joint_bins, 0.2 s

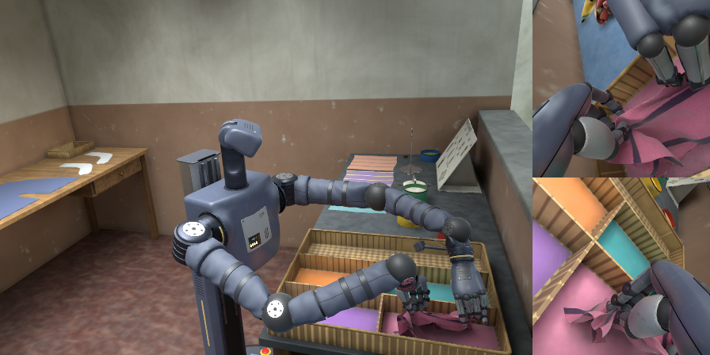R joints 70 5 -50 62 83 -85 -67, 600 59 860, 19 8 -98, -35 94 1, 0, tips 12 41 123, 26 47 125, 4 52 127, -13 47 121, -28 49 109. L joints 89 22 -87 50 107 -56 -51, 729 108 862, 20 6 -98, -35 94 -1, 0, tips 19 -52 117, 20 -73 124, 4 -42 123, -12 -54 121, -27 -88 110. Torso joints 555. Base. Camera 943 -904 1630, -61 72 -34, 78 62 -8

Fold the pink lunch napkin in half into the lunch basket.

125 131 128 128 128 129 124 0 128 128 128 128 128 128 128 128 128 128 128 128 128 128 128 125 123 129 122 127 130 126 0 128 128 128 128 128 128 128 128 128 128 128 128 128 128 128 128 128 128 128
